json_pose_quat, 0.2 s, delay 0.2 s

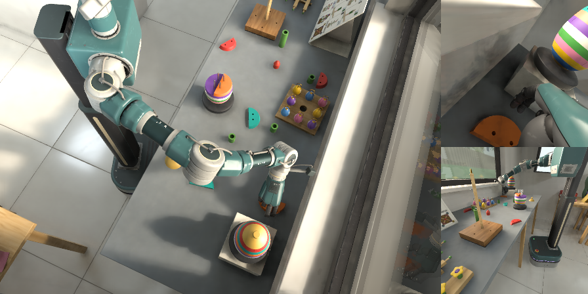R 606 -368 842, 6 -11 -99, -28 -96 9, 62, tips 15 8 125, 24 85 125, 6 85 126, -10 40 66, -21 39 60. Base. Camera 384 -653 2061, 1 38 -93, 100 5 4
{"arm": {"position": [0.606, -0.368, 0.842], "rotation": [0.049, 0.988, -0.139, 0.037], "gripper": 0.062, "thumb": [0.015, 0.008, 0.125], "index": [0.024, 0.085, 0.125], "middle": [0.006, 0.085, 0.126], "ring": [-0.010, 0.040, 0.066], "little": [-0.021, 0.039, 0.060]}, "base": [0.000, 0.000, 0.000]}

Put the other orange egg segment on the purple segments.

{"arm": {"position": [0.605, -0.366, 0.833], "rotation": [0.045, 0.989, -0.137, 0.037], "gripper": 0.063, "middle": [0.006, 0.086, 0.126], "ring": [-0.010, 0.041, 0.066], "little": [-0.021, 0.039, 0.059]}}
